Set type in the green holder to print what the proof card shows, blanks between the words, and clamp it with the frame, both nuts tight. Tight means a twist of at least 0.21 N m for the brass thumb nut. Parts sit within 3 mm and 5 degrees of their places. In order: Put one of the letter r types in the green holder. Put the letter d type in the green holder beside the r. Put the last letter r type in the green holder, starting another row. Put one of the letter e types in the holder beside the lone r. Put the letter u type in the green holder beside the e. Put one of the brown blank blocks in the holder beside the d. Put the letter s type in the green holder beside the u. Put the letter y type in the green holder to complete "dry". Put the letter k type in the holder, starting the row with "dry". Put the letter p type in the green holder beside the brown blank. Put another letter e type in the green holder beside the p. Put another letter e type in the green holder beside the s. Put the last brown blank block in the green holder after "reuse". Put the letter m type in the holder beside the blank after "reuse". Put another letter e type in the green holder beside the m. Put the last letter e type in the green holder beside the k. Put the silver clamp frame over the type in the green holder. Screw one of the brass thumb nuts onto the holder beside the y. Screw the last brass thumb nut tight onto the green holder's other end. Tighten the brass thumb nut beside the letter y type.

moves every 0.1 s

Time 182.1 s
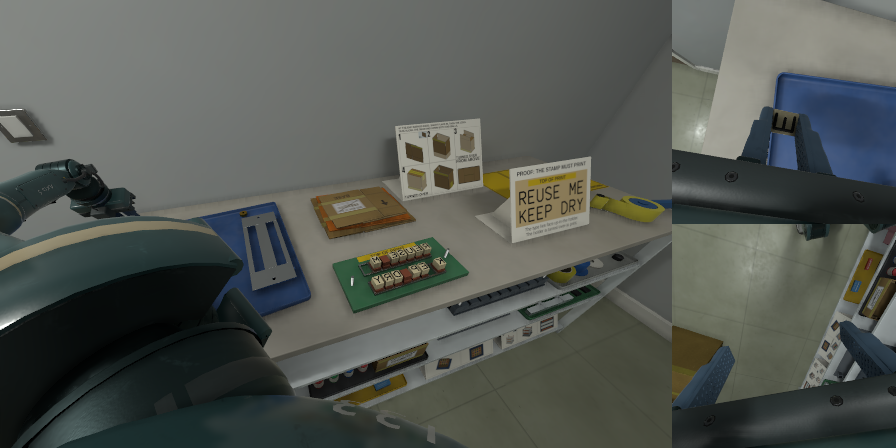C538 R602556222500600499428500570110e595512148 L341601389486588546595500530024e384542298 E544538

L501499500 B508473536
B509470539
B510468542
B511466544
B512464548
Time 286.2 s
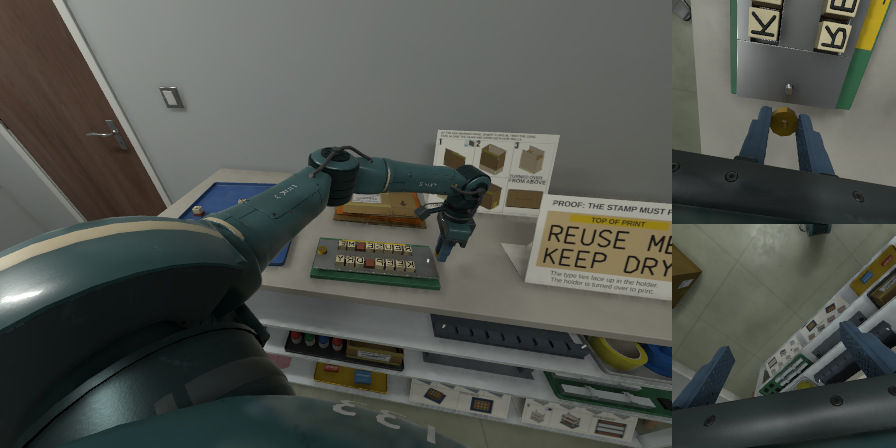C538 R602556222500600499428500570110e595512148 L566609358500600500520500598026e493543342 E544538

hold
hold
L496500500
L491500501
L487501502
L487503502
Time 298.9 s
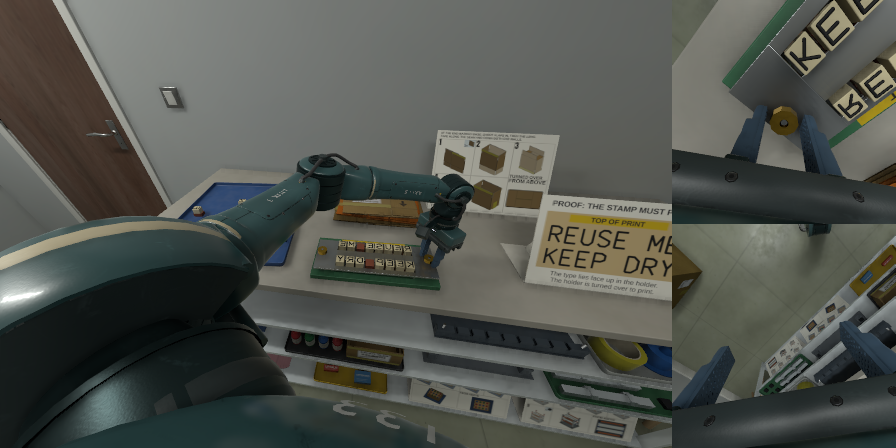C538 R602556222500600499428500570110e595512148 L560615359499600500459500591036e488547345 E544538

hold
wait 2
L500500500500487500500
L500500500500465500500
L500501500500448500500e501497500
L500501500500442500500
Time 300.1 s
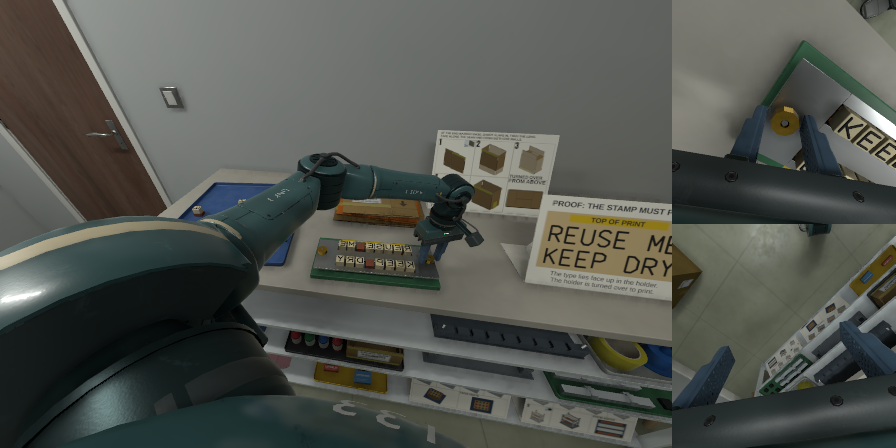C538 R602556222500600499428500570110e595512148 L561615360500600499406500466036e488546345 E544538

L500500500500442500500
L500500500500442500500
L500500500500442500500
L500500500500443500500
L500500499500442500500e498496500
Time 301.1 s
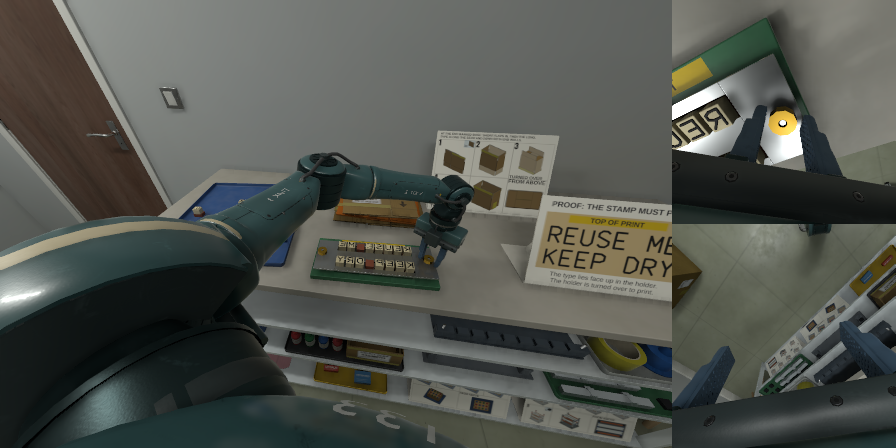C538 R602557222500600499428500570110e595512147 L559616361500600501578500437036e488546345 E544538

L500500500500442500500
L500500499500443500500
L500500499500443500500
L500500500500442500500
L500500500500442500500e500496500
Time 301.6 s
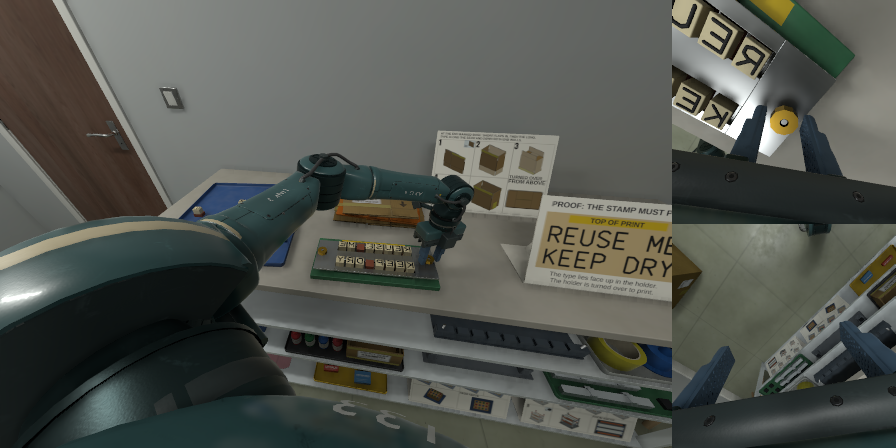C538 R602557222500600499428500570110e595512147 L559616359500600501596500527036e488546345 E544538

L500500500500443500500
L500500500500442500500
L501500500500455500477
L501500500500477500500
hold
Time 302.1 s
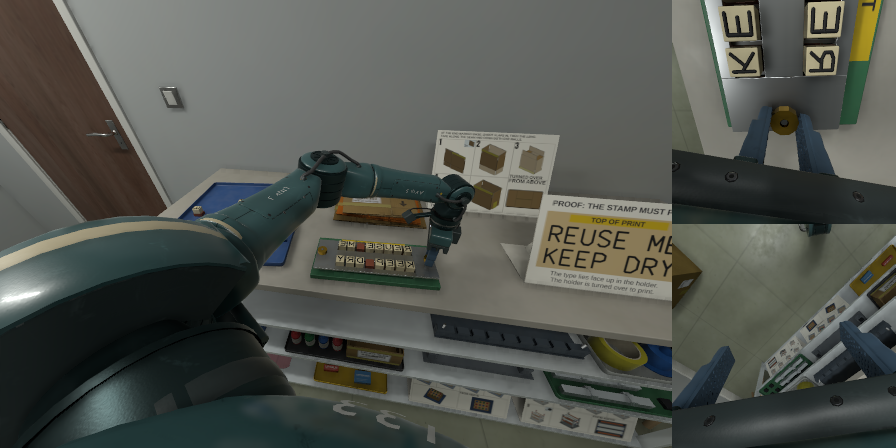C538 R602556222500600499428500570110e595512148 L560615359499600501536500593027e488545345 E544538

hold
hold
hold
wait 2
L500500500500513500500
L500500500500535500500
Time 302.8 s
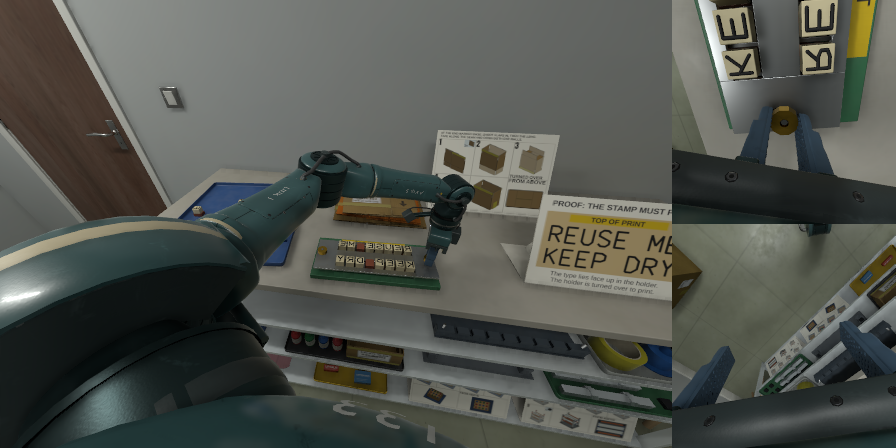C538 R602556222500600499428500570110e595512148 L560615359499600501547500588025e488545345 E544538

L500500500500551500500
L500500500500558500500
L500500500500558500500
L500499501500558500500
L500499501500557500500
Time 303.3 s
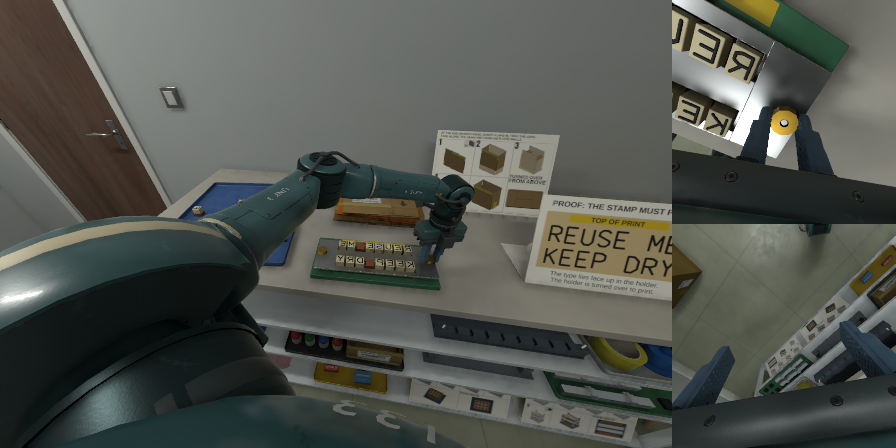C538 R602556222500600499428500570110e595512148 L559615360500600501599500514025e488546345 E544538

L500499501500557500500
L501499501500558500500
L501500501500558500500
L501500501500558500500
L501500501500558500500
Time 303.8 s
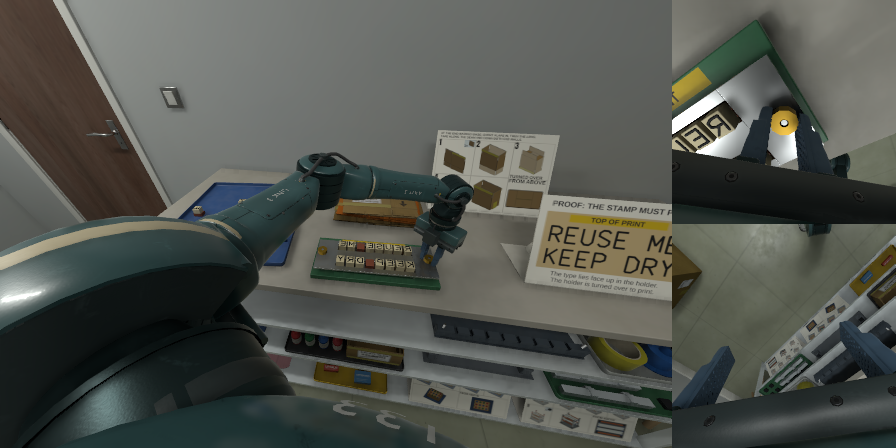C538 R602556222500600499428500570110e595512148 L559615361501600500553500415025e488546345 E544538

L501500500500559500500
L501499500500558500500
L501499499500558500500
L501499499500558500500
L501500499500558500500
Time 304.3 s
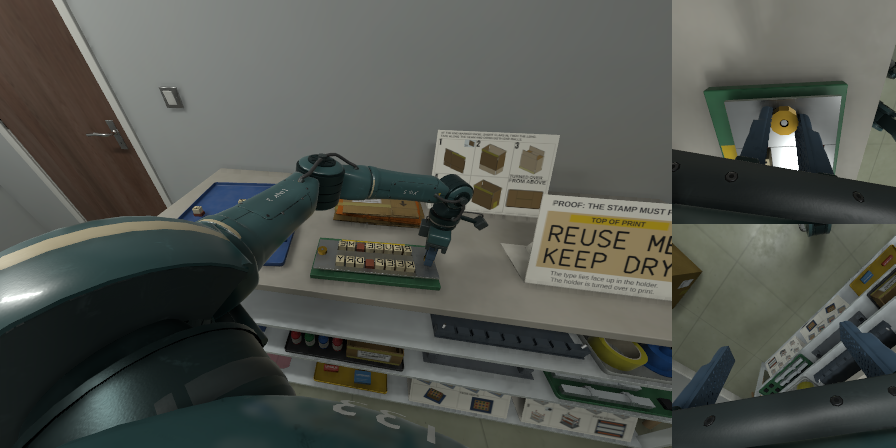C538 R602556222500600499428500570110e595512147 L560615361501600500452500412025e487547345 E544538

L501500499500558500500
L501500499500559500500
L501500499500558500500e503497500
L501500499500558500500
L501500498500558500500
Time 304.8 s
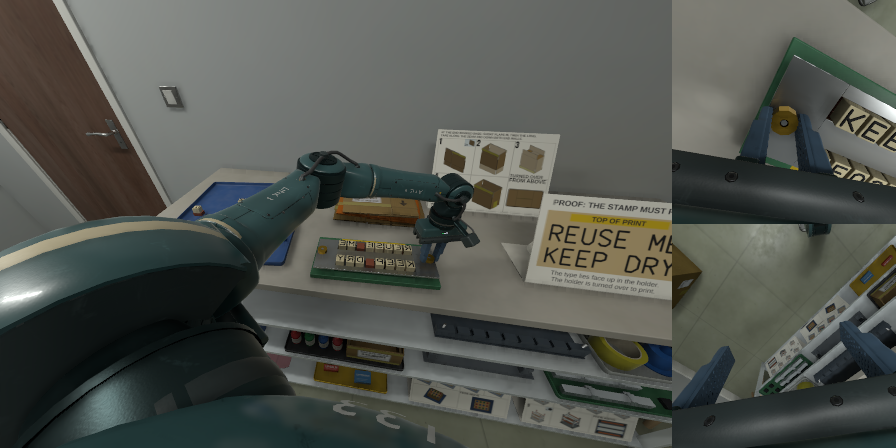C538 R602556222500600499428500570110e595512148 L561615360500600499400500499025e488545345 E544538

L501500498500558500500
L501500499500558500500
L501500499500558500500
L500500499500558500500
L500500499500546500500
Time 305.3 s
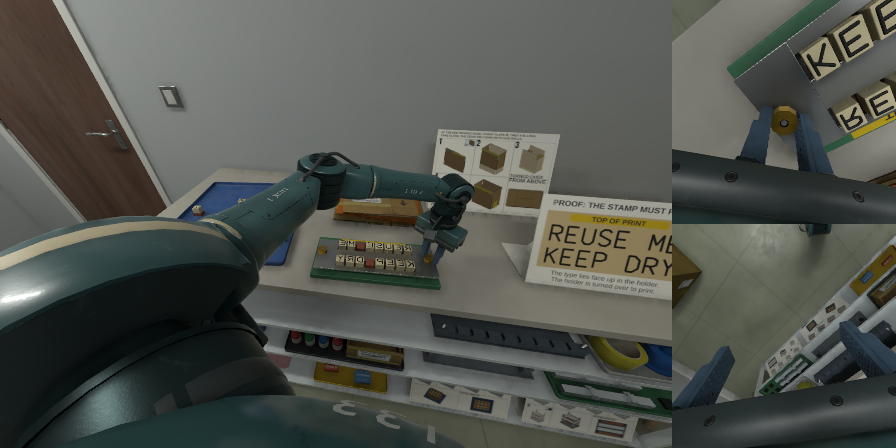C538 R602556222500600499428500570110e595512147 L561615359499600500448500586025e488546345 E544538

L500500499500523500500
hold
hold
L500500499500500500514
L500500499500500500511
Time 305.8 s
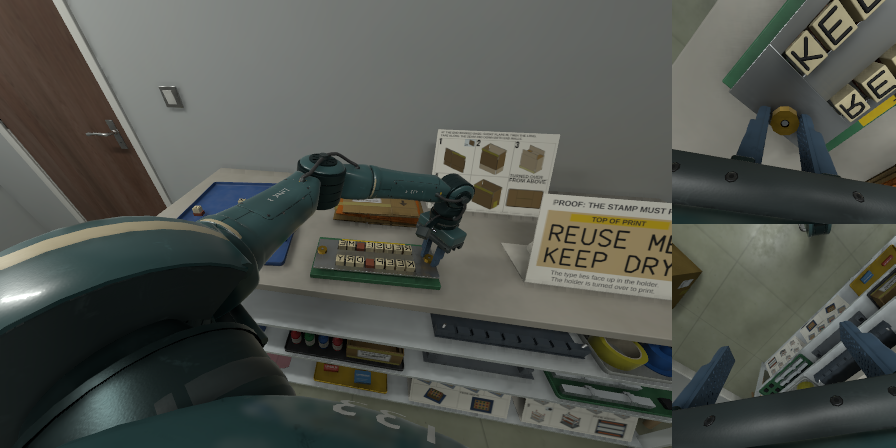C538 R602556222500600499428500570110e595512148 L561615359499600500459500591034e488546345 E544538

hold
hold
hold
hold
L500500500500496500500
L500500500500476500500
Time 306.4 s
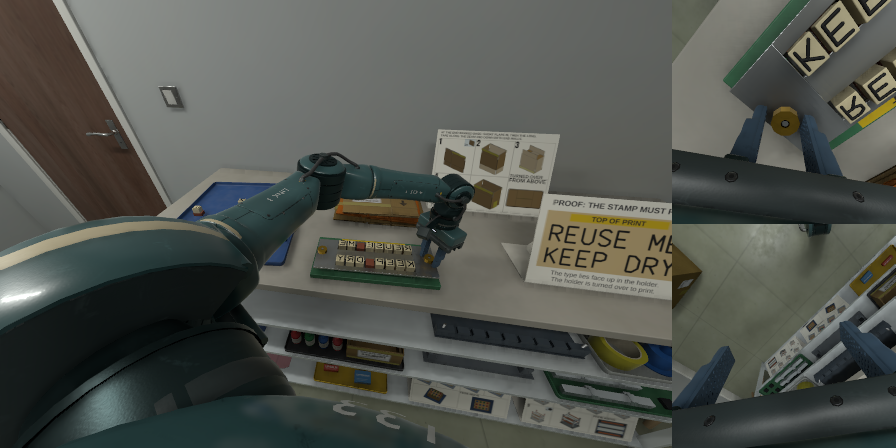C538 R602556222500600499428500570110e595512148 L561615359499600500453500588036e488546345 E544538

L500500500500455500500
L500500500500445500500
L500500500500442500500
L500500500500441500500
L500500500500442500500e501495500
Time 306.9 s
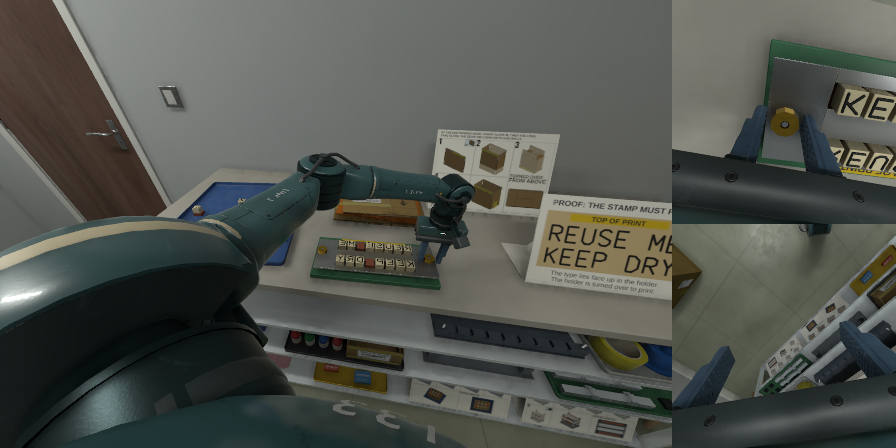C538 R602556222500600499428500570110e595512148 L561615359500600499400500507036e488546345 E544538

L500500500500442500500
L500499501500443500500
L500500500500442500500
L500499500500442500500
L500499500500443500500
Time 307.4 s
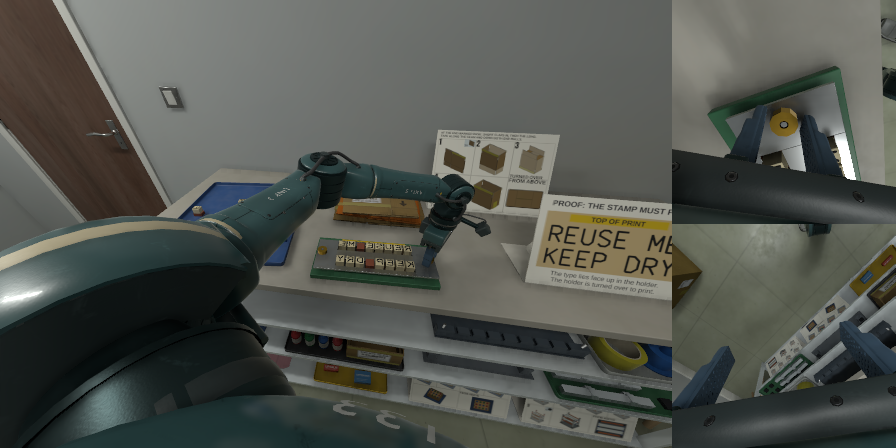C538 R602556222500600499428500570110e595512148 L561615361500600499444500417036e488546345 E544538

L500500500500442500500
L500500500500442500500
L500500500500442500500
L500500500501442500500
L500500500501442500500
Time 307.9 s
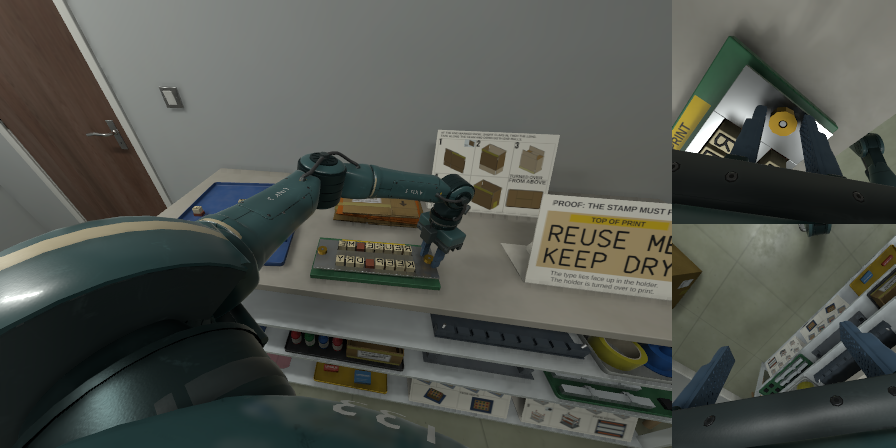C538 R602556222500600499428500570110e595512148 L560615361501600501545500411036e488546345 E544538

L500500501500442500500
L500500501500442500500
L500501500500441500500
L500500499500442500500
L500500500500442500500
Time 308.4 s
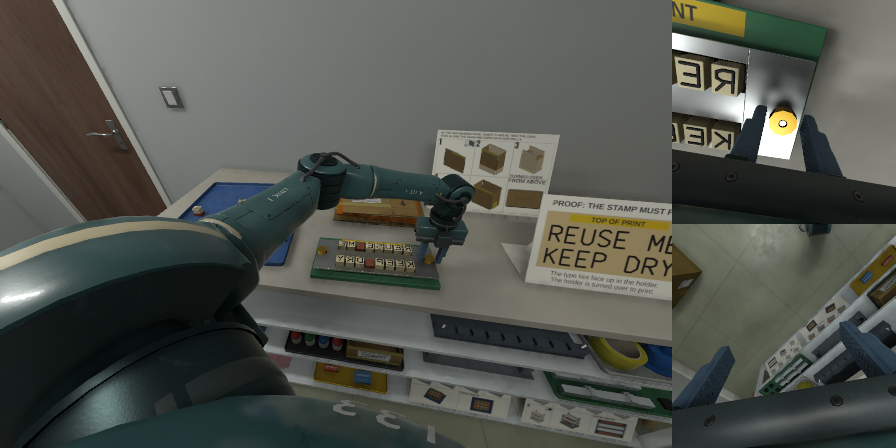C538 R602556222500600499428500570110e595512148 L559615360500600501600500495036e488546345 E544538

L500500500500442500500
L500500500500442500500e501496500
L500500500500442500500
L500500500500442500500
L500500500500446500477
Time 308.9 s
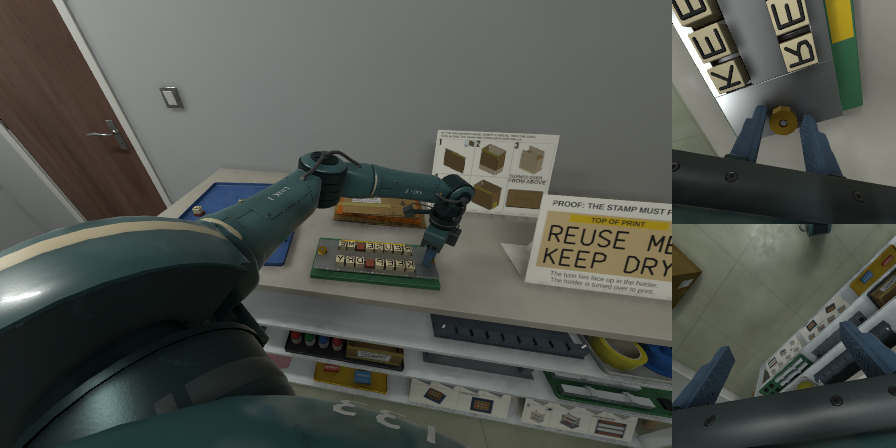C538 R602556222500600499428500570110e595512148 L559615359499600501562500579036e488545345 E544538

L500500500500466500500
L501500500500486500500
hold
hold
hold
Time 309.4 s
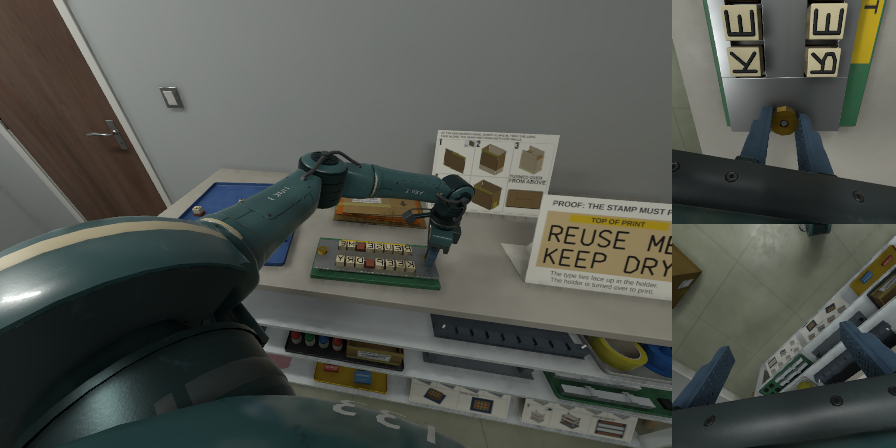C538 R602556222500600499428500570110e595512148 L560615359499600500534500594025e488545345 E544538

L501500500500505500500
L501500501500524500500
L501500501500545500500
L500500501500557500500
L500500501500558500500
